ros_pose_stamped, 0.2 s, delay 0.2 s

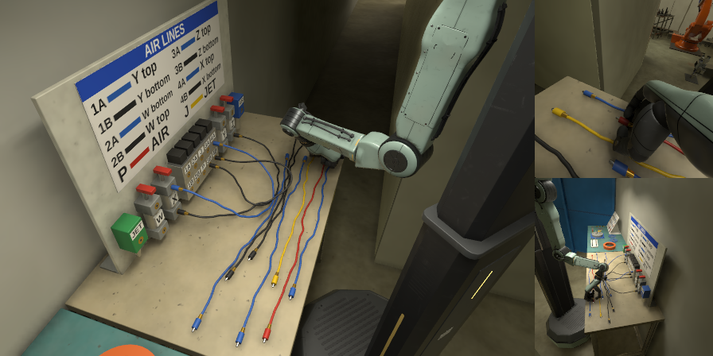R 443 -45 9, 39 -21 -89, -64 -76 -10, 10, tips 22 36 129, 23 77 131, 8 52 89, -14 48 80. Base. Camera -316 602 762, 66 -36 -66, -48 -88 0
pose: {position: {x: 0.4428, y: -0.0446, z: 0.0090}, orientation: {x: 0.910, y: -0.345, z: 0.228, w: 0.030}}
gripper: {position: 0.0099}
thumb: {thumb_x: 0.0222, thumb_y: 0.0357, thumb_z: 0.1285}
index: {index_x: 0.0233, index_y: 0.0772, index_z: 0.1305}
middle: {middle_x: 0.0083, middle_y: 0.0522, middle_z: 0.0889}
ring: {ring_x: -0.0136, ring_y: 0.0481, ring_z: 0.0797}
base: {forward: 0.0000, left: 0.0000, turn_left: 0.000}

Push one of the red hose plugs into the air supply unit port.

pose: {position: {x: 0.4440, y: -0.0421, z: -0.0011}, orientation: {x: 0.910, y: -0.345, z: 0.228, w: 0.030}}
gripper: {position: 0.0098}
thumb: {thumb_x: 0.0222, thumb_y: 0.0358, thumb_z: 0.1285}
index: {index_x: 0.0233, index_y: 0.0773, index_z: 0.1305}
middle: {middle_x: 0.0083, middle_y: 0.0521, middle_z: 0.0883}
ring: {ring_x: -0.0136, ring_y: 0.0487, ring_z: 0.0793}
base: {forward: 0.0002, left: 0.0000, turn_left: 0.000}
